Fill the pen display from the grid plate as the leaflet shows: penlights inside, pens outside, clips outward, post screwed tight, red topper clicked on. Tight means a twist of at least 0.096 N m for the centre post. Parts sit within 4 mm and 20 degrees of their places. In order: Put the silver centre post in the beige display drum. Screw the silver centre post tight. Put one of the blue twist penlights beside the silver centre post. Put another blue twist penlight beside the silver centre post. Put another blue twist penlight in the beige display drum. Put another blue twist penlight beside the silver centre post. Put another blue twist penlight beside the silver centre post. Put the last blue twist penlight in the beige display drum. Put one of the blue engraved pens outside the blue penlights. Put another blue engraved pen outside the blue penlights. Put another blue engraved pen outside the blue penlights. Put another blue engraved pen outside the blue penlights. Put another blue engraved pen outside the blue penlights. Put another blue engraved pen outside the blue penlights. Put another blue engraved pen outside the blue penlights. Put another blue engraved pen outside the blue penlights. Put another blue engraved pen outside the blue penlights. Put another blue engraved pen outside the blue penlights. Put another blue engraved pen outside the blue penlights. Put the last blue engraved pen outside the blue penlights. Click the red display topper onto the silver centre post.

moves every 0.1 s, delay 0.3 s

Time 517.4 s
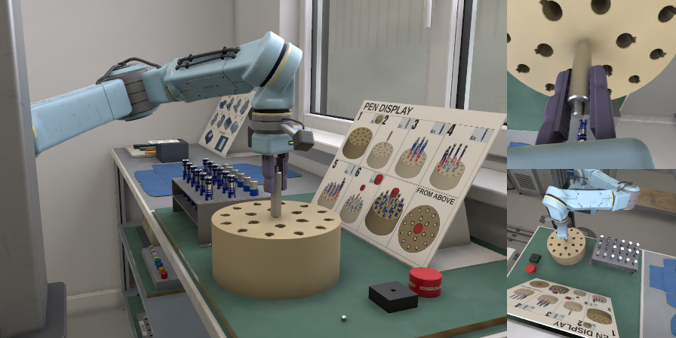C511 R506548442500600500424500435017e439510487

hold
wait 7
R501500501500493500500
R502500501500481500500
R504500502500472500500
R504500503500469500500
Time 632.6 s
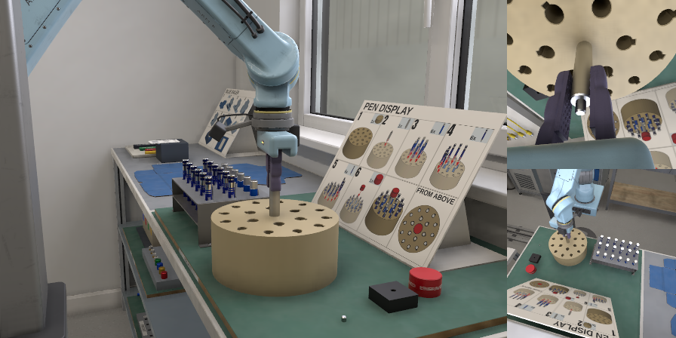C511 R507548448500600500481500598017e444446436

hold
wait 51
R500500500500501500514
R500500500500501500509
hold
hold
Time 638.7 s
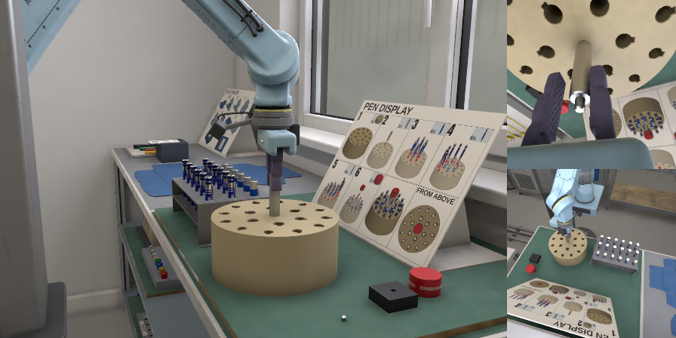C511 R507547448500600500483500599026e444446436

R497470512500498500500
R496480522500497500500
R495493530500497500500
R494502535500496501500
R493504537500495501500
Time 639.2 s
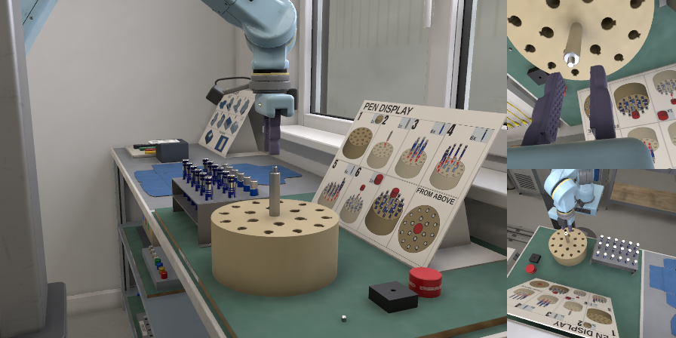C511 R506532453501600500481500598026e437441433

R493504538500495500500
R493505538500496500500
R493506536500496500500
R492506535500495500500
R493510533501496500500
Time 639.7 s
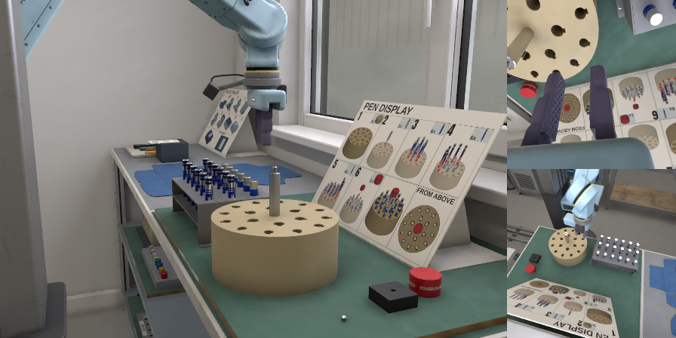C511 R502533472500600500473500596026e436445441

R494518531501496500500
R495526523500497500500
R496532515
R498530508500499500500
R500522503
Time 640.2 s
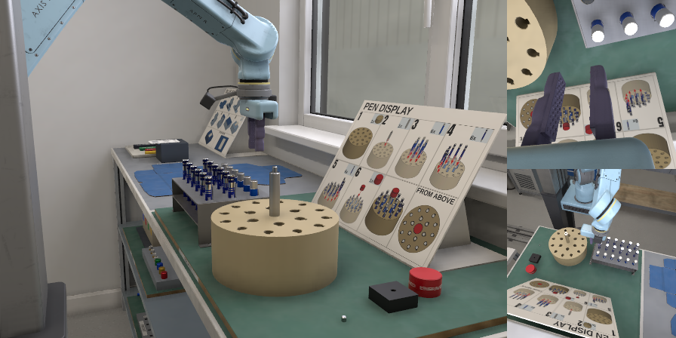C511 R499539490500600500466500594026e437451451

R500513500
hold
hold
hold
hold
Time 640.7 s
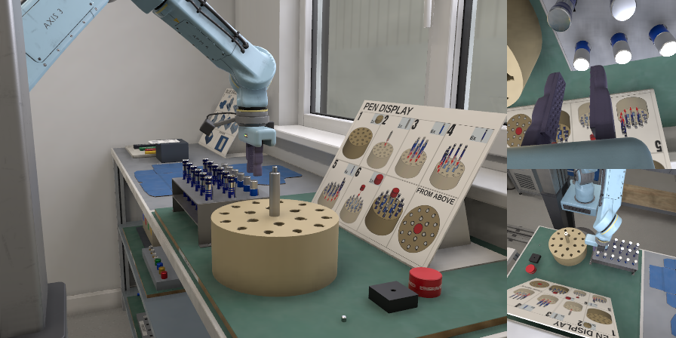C511 R498552493500600500464500593026e439457457

R500503501
R500506501
R500510501
R500513500
R500515500
R500514500
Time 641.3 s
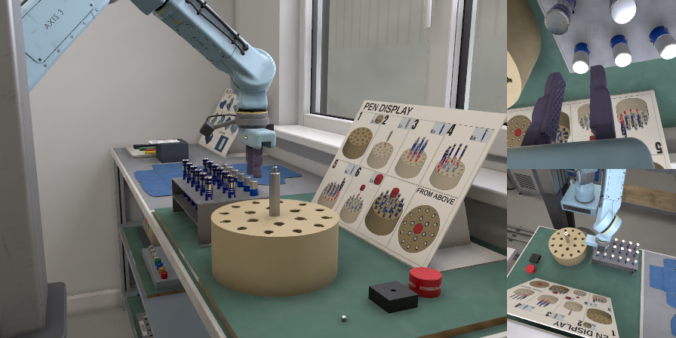C511 R498553493500600500464500593026e440458457

R501510499501500499500
R501507498
hold
hold
hold
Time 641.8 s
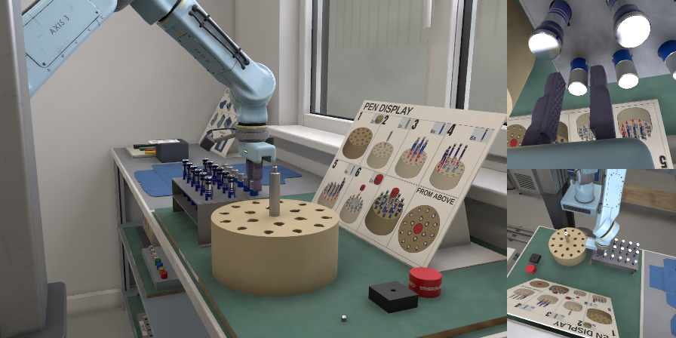C511 R498560493500600500464500593026e441461459

R500500500500500500485
hold
hold
hold
hold
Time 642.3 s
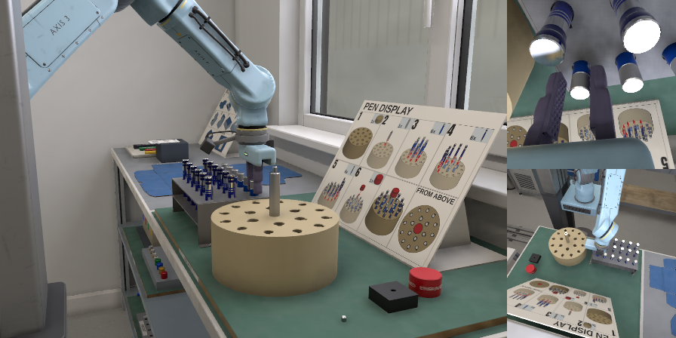C511 R498560493500600500464500593020e442461459

R500500500500500500495
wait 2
R500493500
R500485500
R500474500
R500465501
R500461500
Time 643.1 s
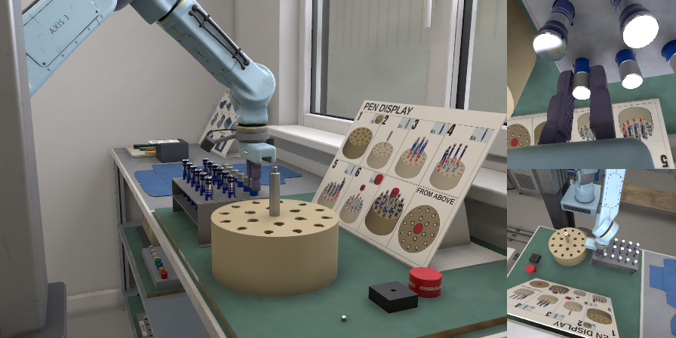C511 R498559493501600500464500593015e441460459

R500461500
R500462500500499501500
R500463499500498500500
R502465494500494500500
R502468489500490500500
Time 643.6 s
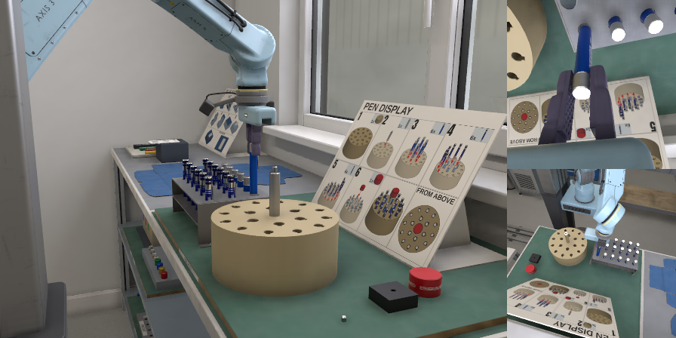C511 R498539493500600500464500593015e437453453

R503480485500486500500
R503491484500483500500
R503498483500482500500
R503500483499482500500
R503500483499481500500
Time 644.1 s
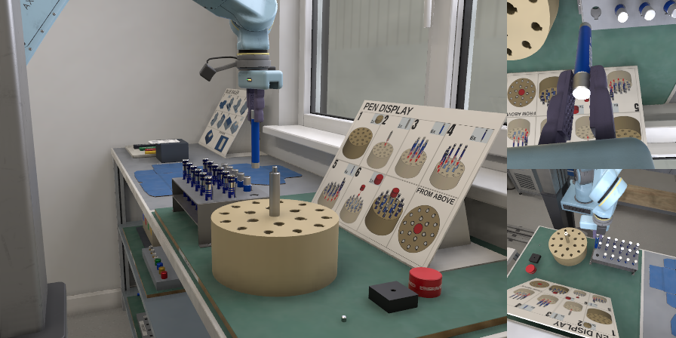C511 R499524488501600501448500586015e435447446

R503501483500482500500
R503500483500482500500
R503500482500482500500
R504500483500482500500
R503500483500483500500
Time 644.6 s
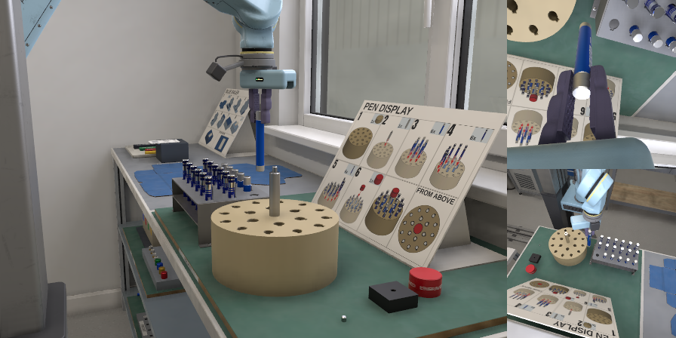C511 R501524478500600500422500563015e436443439

R503499483500482500500
R503499482500482500500
R503500483500482500500
R503500483500482500500
R503499483500482500500
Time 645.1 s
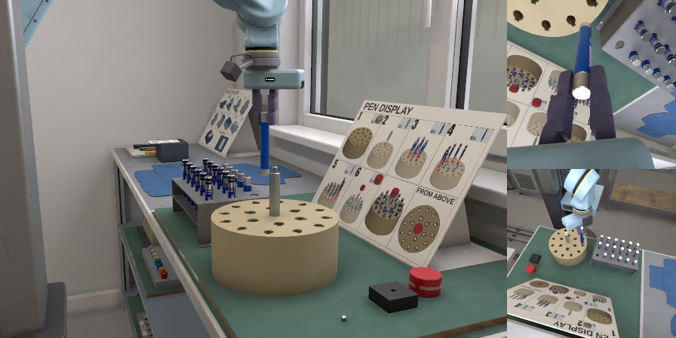C511 R502524470500600500407500536015e437441432

R503501483500483500500
R502511485500484500500
R502520487500486500500
R502521492500492500500
R501516498
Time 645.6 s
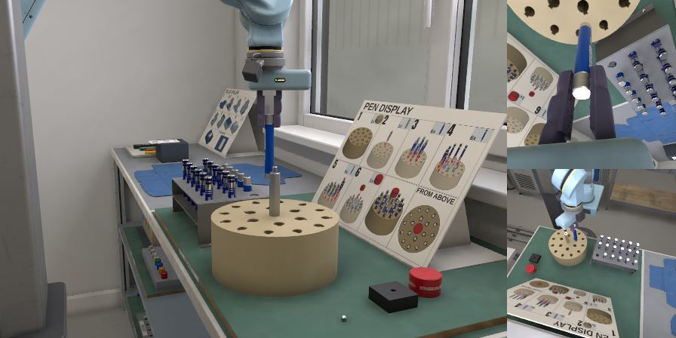C511 R504524460500600500400500499015e438439426

R500509500
hold
hold
hold
R500501500
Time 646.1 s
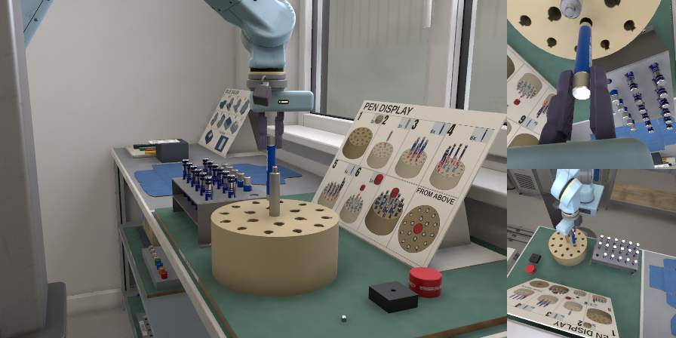C511 R505533457500600500401500489015e442440426

R500503500501500500500
R500505500
R500506500
R500506501
R500505500
R500504500
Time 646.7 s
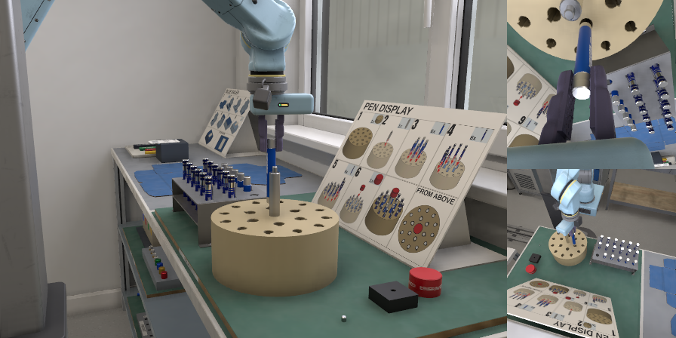C511 R505534457500600501401500489015e442440425

R500503500
R500502500
R500502500
R500503500
R500504500
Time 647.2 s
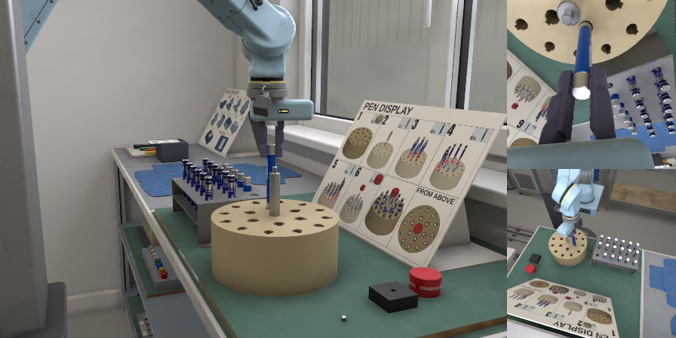C511 R505537457500600501401500489015e443441426

R500504500
R500505500
R499506500
R499506500
R500505500
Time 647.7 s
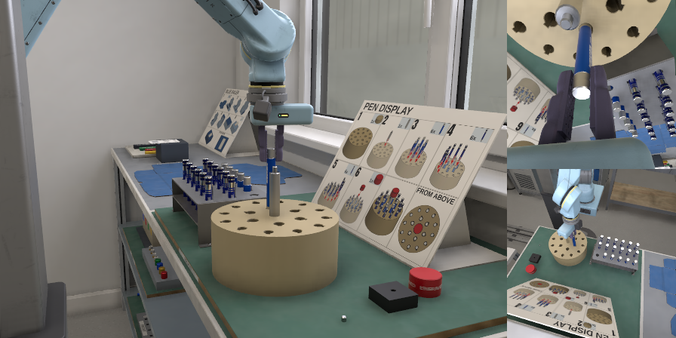C511 R505539457500600501401500489015e444442427

R500505500
R500506500
R500506500
R500506500
R500505500
